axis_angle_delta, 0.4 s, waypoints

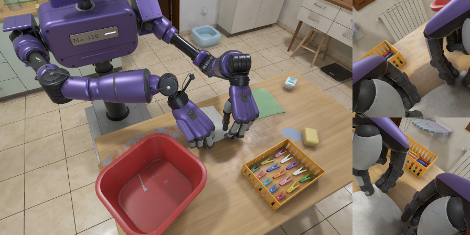R 895 304 828, -4 15 -99, 96 29 0, 12, tips 26 63 218, 42 99 219, 11 103 219, -18 70 116, -37 68 105. L 909 450 828, -3 -15 -99, -99 16 0, 17, tips 27 -60 217, 41 -105 219, 11 -102 219, -17 -70 116, -37 -68 104. Camera 1395 -61 1681, -60 28 -75, 42 91 0

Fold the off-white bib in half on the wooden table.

right position: -0.6 0.0 -0.3; rotation: -0.36 0.62 -0.70 1.1; gripper: 0.1; thumb: 0.0 0.5 0.1; index: -0.1 -0.8 0.0; middle: 0.0 -0.6 0.1; ring: 0.0 0.0 0.0; little: 0.0 0.0 0.0
left position: -0.7 0.0 -0.4; rotation: -0.24 0.97 -0.10 0.5; gripper: 0.3; thumb: -0.1 -0.7 0.0; index: 0.0 1.0 0.0; middle: 0.0 0.7 0.0; ring: 0.0 0.0 0.0; little: 0.1 0.0 0.0
